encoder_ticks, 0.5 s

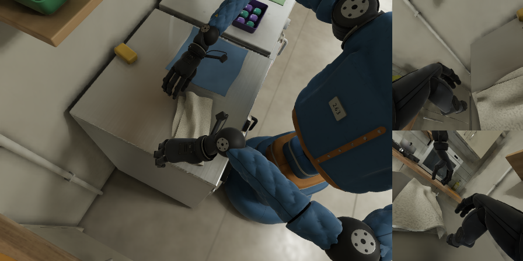R joints 57 77 -77 104 1 6 72, 542 -328 893, 43 31 -84, 69 49 54, 57, tips 17 10 123, 27 83 124, 6 84 124, -16 83 121. L joints 92 3 -97 73 -132 57 -115, 629 -92 932, 13 -4 -99, -93 34 -13, 43, tips 17 -17 124, 26 -77 125, 6 -77 125, -15 -77 121. Torso joints 338. Camera 694 107 1618, -21 -34 -92, -94 32 9
2696,2927,1168,3234,2056,2122,2865,57,17,10,123,27,83,124,6,84,124,-16,83,121,3094,2079,942,2873,545,2693,744,43,17,-17,124,26,-77,125,6,-77,125,-15,-77,121,338

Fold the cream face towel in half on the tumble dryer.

3004,2958,895,3403,2230,1800,2878,54,17,12,123,27,82,124,6,83,124,-16,82,121,3095,2092,944,2852,561,2672,713,44,17,-17,124,27,-77,125,6,-77,125,-16,-76,121,338
